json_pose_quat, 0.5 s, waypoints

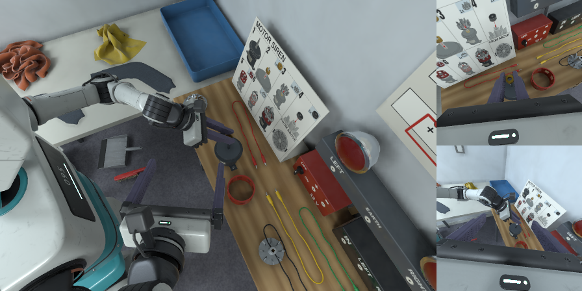R 358 -147 398, 57 64 -51, 75 -66 1, 128. L 547 -52 173, 60 -36 -71, -52 -85 0, 21. Camera 315 -327 865, 24 35 -90, 80 -60 -2
{"right": {"position": [0.358, -0.147, 0.398], "rotation": [0.199, -0.789, -0.361, -0.455], "gripper": 0.128}, "left": {"position": [0.547, -0.052, 0.173], "rotation": [0.101, 0.891, -0.252, 0.364], "gripper": 0.021}}

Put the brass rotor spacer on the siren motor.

{"left": {"position": [0.547, -0.052, 0.158], "rotation": [0.102, 0.890, -0.253, 0.364], "gripper": 0.000}}
